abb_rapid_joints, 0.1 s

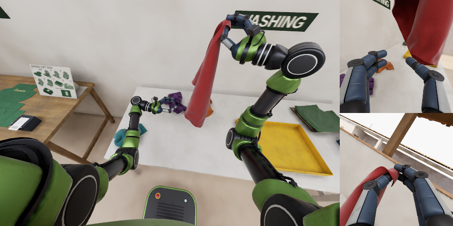R joints 10 46 128 71 -96 41, 611 -119 738, 80 50 33, 22 -76 60, 0, tips 0 -4 145, 12 3 147, -12 4 148. L joints 8 21 80 94 -112 12, 627 59 294, 44 -90 -1, -90 -44 0, 40, tips 0 29 145, 12 -28 147, -12 -28 147. Torso joints 643. Base. Head 8 52. Camera 110 10 862, 61 9 -79, 14 -99 0
T_ROB_R: MoveAbsJ [10.0,45.9,128.1,71.1,-95.6,41.0], vmax, fine, tool0;
T_ROB_R: g_MoveTo 0.0;
T_ROB_R: Set_thumb [0.0,-3.9,145.2];
T_ROB_R: Set_index [11.5,3.4,147.4];
T_ROB_R: Set_middle [-11.5,3.6,147.6];
T_ROB_L: MoveAbsJ [7.8,21.4,79.6,93.9,-111.7,11.7], vmax, fine, tool0;
T_ROB_L: g_MoveTo 40.5;
T_ROB_L: Set_thumb [0.0,29.2,145.5];
T_ROB_L: Set_index [11.5,-28.3,146.6];
T_ROB_L: Set_middle [-11.5,-28.5,146.6];
Set_torso [643.1];
Set_base [0.0,0.0,0.0];
Set_head [8.0,52.0];

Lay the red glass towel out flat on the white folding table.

T_ROB_R: MoveAbsJ [11.3,45.4,127.5,73.6,-94.1,41.0], vmax, fine, tool0;
T_ROB_R: g_MoveTo 0.2;
T_ROB_R: Set_thumb [0.0,9.3,138.9];
T_ROB_R: Set_index [11.5,-8.2,141.9];
T_ROB_R: Set_middle [-11.5,-8.6,141.5];
T_ROB_L: MoveAbsJ [6.3,24.0,74.9,93.5,-111.7,9.4], vmax, fine, tool0;
T_ROB_L: g_MoveTo 40.3;
T_ROB_L: Set_thumb [0.0,29.1,145.2];
T_ROB_L: Set_index [11.5,-28.1,146.6];
T_ROB_L: Set_middle [-11.5,-28.1,146.5];
Set_base [0.3,0.1,0.0];
